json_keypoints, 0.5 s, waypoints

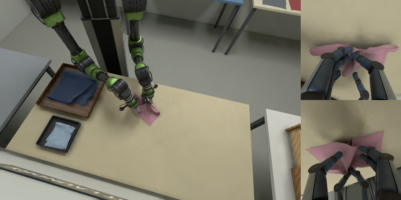R 458 186 52, -12 18 -98, -84 -54 0, 40, tips 0 -29 146, 12 28 147, -12 28 147. L 414 264 51, 5 -9 -99, 83 56 0, 0, tips 0 8 144, 12 -4 146, -12 -3 145. Base. Camera 911 208 1016, -46 8 -88, 10 99 3
{"right": {"points": [471.7, 165.4, 168.9, 482.9, 202.6, 51.5, 432.7, 170.2, 51.6], "thumb": [0.0, -29.1, 145.5], "index": [11.5, 27.5, 146.7], "middle": [-11.5, 28.0, 146.7]}, "left": {"points": [407.6, 274.1, 170.6, 422.3, 269.4, 51.1, 405.7, 258.3, 51.2], "thumb": [0.0, 7.7, 143.6], "index": [11.5, -4.4, 145.8], "middle": [-11.5, -2.9, 145.2]}, "base": [0.0, 0.0, 0.000]}

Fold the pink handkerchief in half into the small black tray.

{"right": {"points": [479.2, 173.6, 152.1, 489.8, 210.9, 34.7, 440.1, 177.8, 34.9], "thumb": [0.0, -28.9, 146.2], "index": [11.5, 27.6, 146.8], "middle": [-11.5, 27.7, 147.0]}, "left": {"points": [406.5, 275.1, 170.7, 421.7, 270.0, 51.3, 405.2, 258.8, 51.4], "thumb": [0.0, -16.5, 129.2], "index": [11.5, 15.9, 134.6], "middle": [-11.5, 16.0, 134.4]}, "base": [0.0, -0.1, 0.000]}
